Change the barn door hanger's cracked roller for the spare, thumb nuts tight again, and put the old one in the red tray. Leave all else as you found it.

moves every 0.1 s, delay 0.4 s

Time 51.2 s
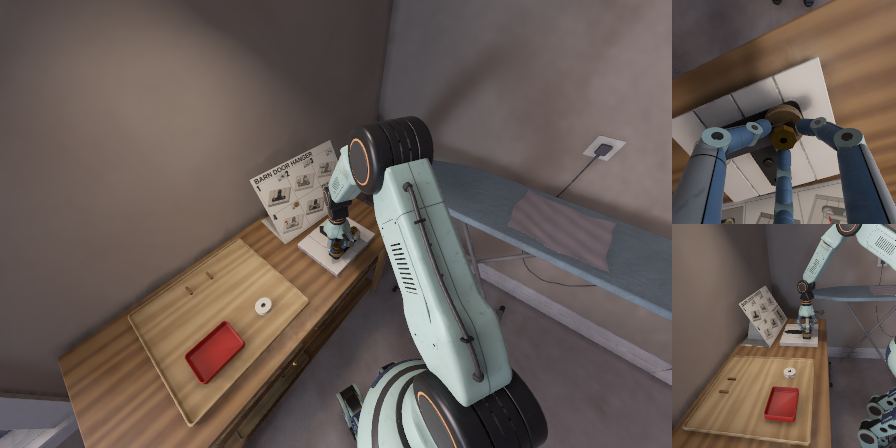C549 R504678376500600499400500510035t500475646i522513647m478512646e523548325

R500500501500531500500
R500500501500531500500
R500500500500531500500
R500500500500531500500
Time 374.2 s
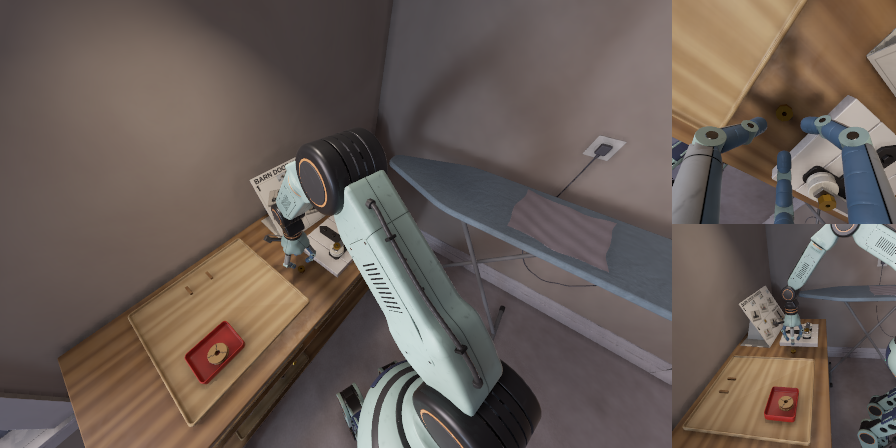C549 R469678360500600500551500586045t500470647i526515647m474515646e504549316

R500510500500489500500
R500510500500490500500
R500509500500492500500
R500508500500495500500
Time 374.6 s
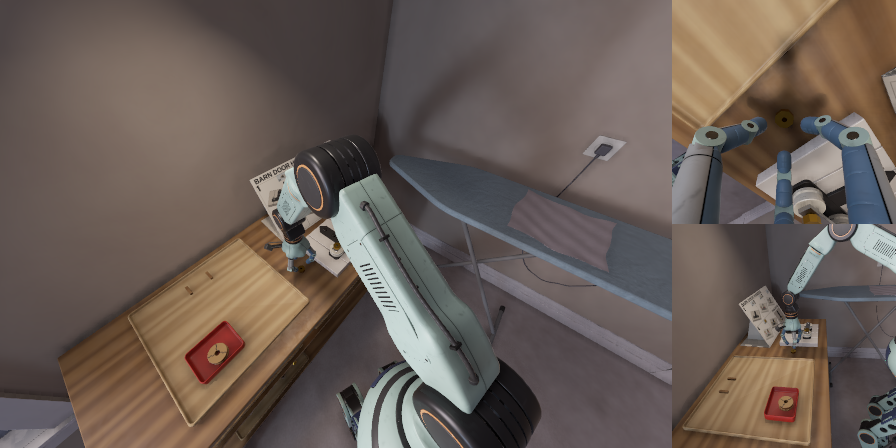C549 R469683360500600500534500594045t500470647i526515647m474515646e503552317

R500507500
R500506500
R500504500
hold
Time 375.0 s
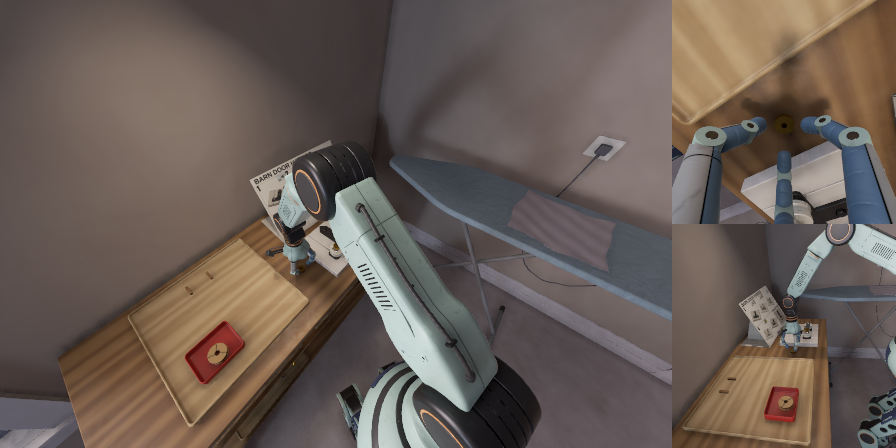C549 R469687360500600500519500598045t500470647i526515647m474515646e502555319

hold
hold
R500501500
R501503500
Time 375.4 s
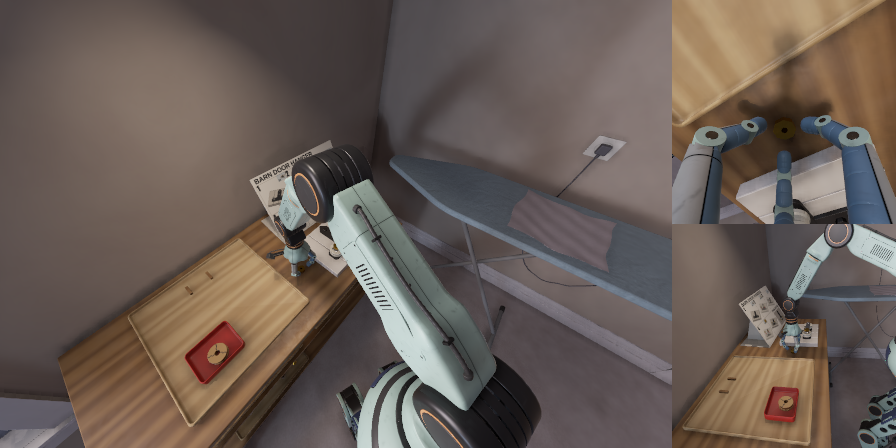C549 R469689360500600500517500598045t500470647i526515647m474515646e501557319

R501505501
R500506501
R500506500
R500506500
R500505500
R500504500
